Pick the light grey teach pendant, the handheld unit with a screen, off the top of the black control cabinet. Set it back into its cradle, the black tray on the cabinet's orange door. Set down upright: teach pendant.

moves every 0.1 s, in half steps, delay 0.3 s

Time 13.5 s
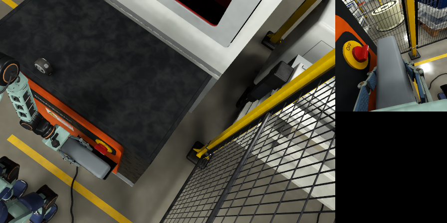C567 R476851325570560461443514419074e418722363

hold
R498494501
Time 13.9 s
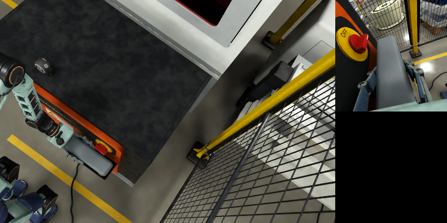C567 R478857329570560461443514419074e420729365

hold
hold
R500496500
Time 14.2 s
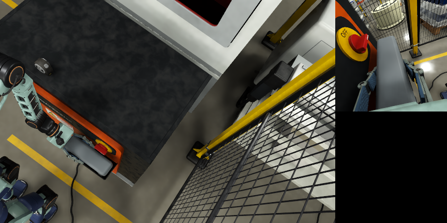C567 R478857329570560461443514419074e420729365

hold
R498496501
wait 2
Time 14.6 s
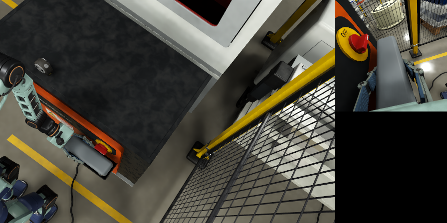C567 R478857329570560461443514419074e420729365

R498496501
R498502501498500496500
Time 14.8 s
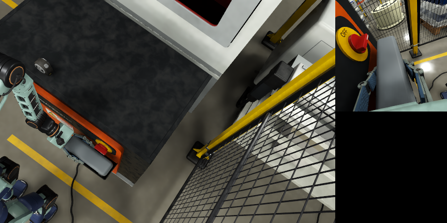C567 R478857329570560461443514419074e420729365

R498504501500500496500
R498504501
R497504499
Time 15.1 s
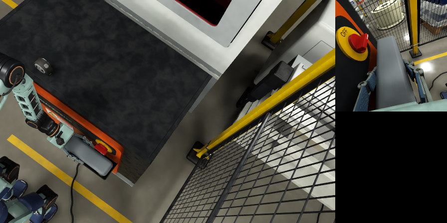C567 R478857329570560461443514419074e420729365

R498506501
R501506502
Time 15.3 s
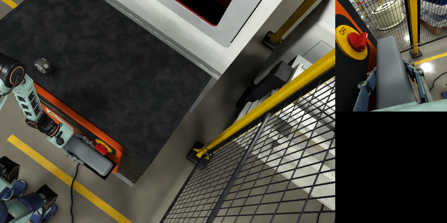C567 R478859329571559461444514419074e420731365

R501504502
R501504502
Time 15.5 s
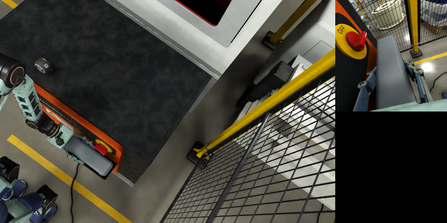C567 R478860329571559462443515419074e420732366

R499504503
R498504501
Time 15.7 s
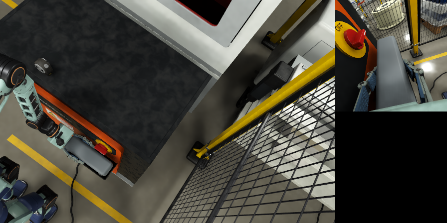C567 R478861329571559462444515419074e420733366

R498504501
R498506501
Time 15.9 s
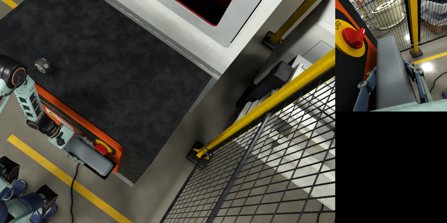C567 R478862329571559462444515419074e420734366

R498506501
R498504501
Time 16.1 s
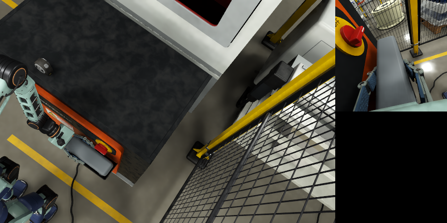C567 R478863329571559461443514419074e421735366

R498504501
R498506501
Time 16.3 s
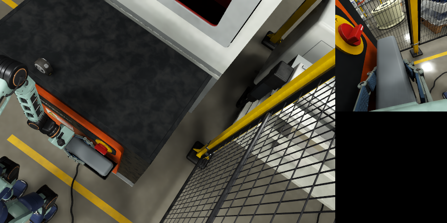C567 R478864330571559462444515419074e421737366

R498506501
R498504501
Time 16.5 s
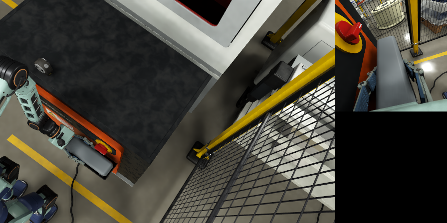C567 R478865330571559462444515419074e421738367

R497504499
R500504500
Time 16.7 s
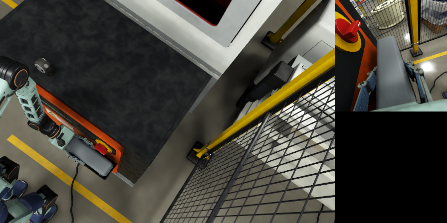C567 R478867330571559462444515419074e421739367

R500506500
R498496501
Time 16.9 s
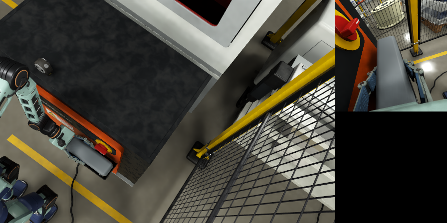C567 R478868330571559462444515419074e421740367

hold
R498494501
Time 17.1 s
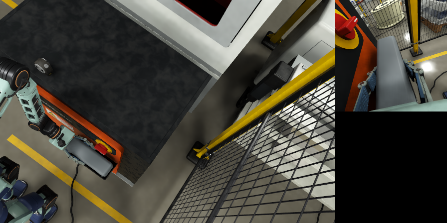C567 R478869330571559462444514419074e421741367

hold
hold
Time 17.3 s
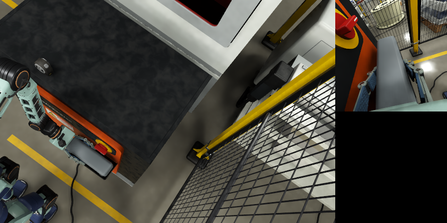C567 R479869330570560461443514419074e421741367

hold
R499494498499500498514
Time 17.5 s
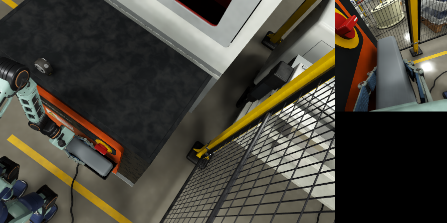C567 R478869330571560462443514419074e421741367

R500498496500500500509
R494504496
R490496498500500500500
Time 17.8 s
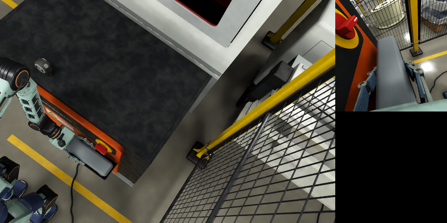C567 R478869330571560462444515419074e421741367

R484484504
R477470512
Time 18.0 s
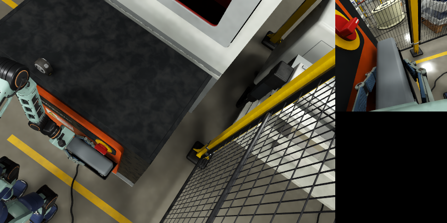C567 R479868330571559462444515419084e421741367

R472458516
R464446522
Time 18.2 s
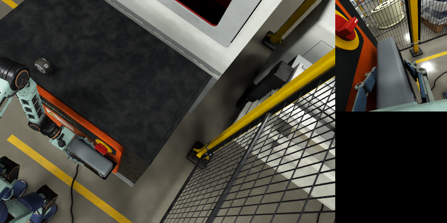C567 R478868329571559461444515419084e421741367

R460440527
R459440516
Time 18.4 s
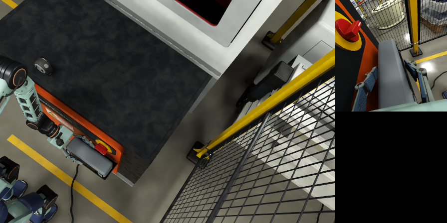C567 R476865330571559462444515419084e419737367

R456444502500500500531
R450456480
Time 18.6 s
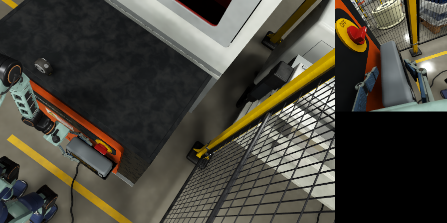C567 R472859333571559462444515419083e416731367

R446468462499502498540
R451476460499502498540
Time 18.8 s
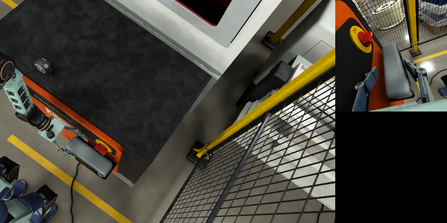C567 R468852335571559462444515419083e413724365

R459482467498500501532
R472488476
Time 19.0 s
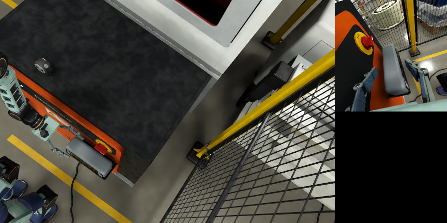C567 R462847333571560462444515418093e410718364

R480492483
R490496489
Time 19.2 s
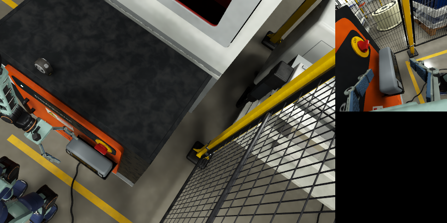C567 R457844328571559462444515419119e406716364

hold
hold
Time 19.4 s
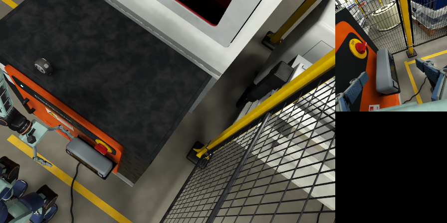C567 R453842326571560462444515418138e405715363

hold
hold
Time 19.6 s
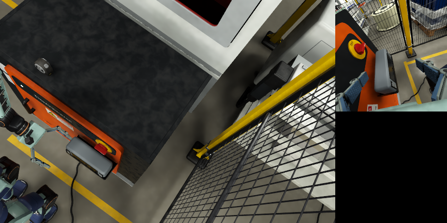C567 R452842324571560462444515418138e404714363

hold
hold
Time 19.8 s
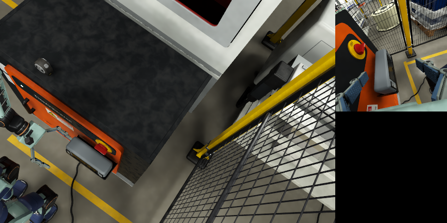C567 R452842324571560462444514418138e404714363

hold
hold
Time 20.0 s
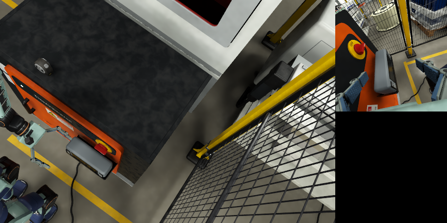C567 R452842324571560462444514419138e404714363

hold
hold
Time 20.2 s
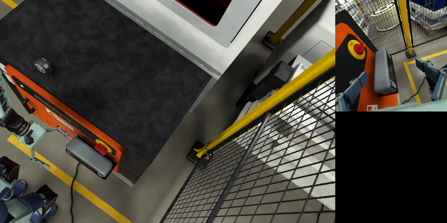C567 R452842324571560462444514419138e404714363

hold
hold
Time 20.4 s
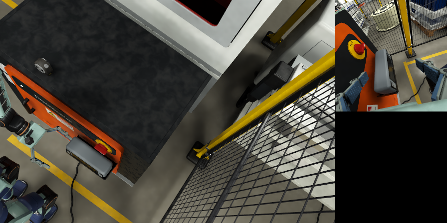C567 R452842324571560462444514419138e404714363

done
